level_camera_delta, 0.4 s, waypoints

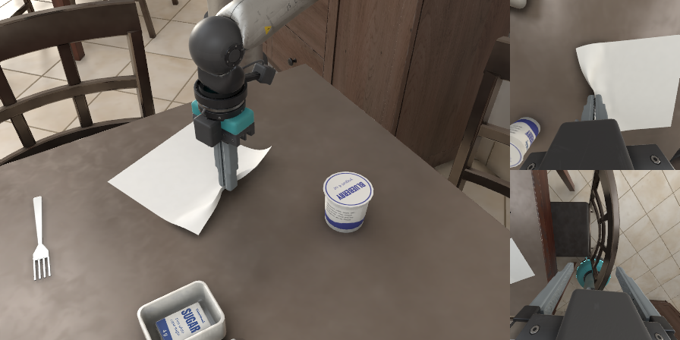R -416 323 932, 0 100 0, -44 0 90, 80. L -55 546 561, 0 100 0, -77 0 64, 2. Camera 1338, -2 68 73, 100 2 0

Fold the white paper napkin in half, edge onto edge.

L445478548455498444503
